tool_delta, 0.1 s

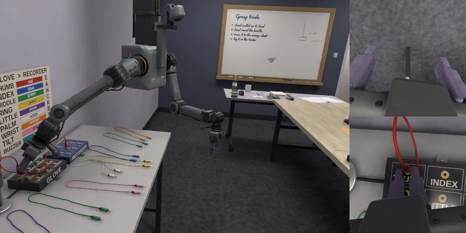R -615 558 1017, -57 82 -9, -15 0 99, 10. L 290 690 1618, 0 100 0, -41 0 -91, 94. Base. Camera 1436, 1 29 96, 100 -5 0

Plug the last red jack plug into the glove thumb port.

R497500504500500500490 L500500500 B500500500
